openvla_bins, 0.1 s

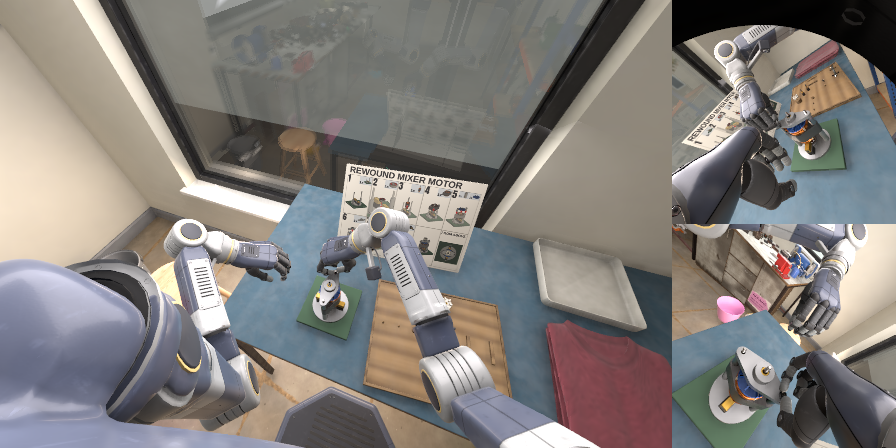R -1 134 704, 0 63 77, -100 -8 6, 0, tips 13 37 106, 22 56 109, 6 45 72, -10 41 64, -22 40 57. L -159 140 674, 20 59 78, -97 23 7, 19, tips 15 -30 125, 21 -64 125, 4 -65 126, -12 -65 122, -28 -67 109. Base. Camera 764, 0 -63 -77

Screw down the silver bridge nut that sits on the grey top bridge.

128 128 128 128 128 128 0 129 129 128 128 128 128 128 128 128 128 128 128 128 128 128 128 128 128 128 128 128 51 128 128 128 128 128 128 128 128 128 128 128 128 128 128 128 128 128 128
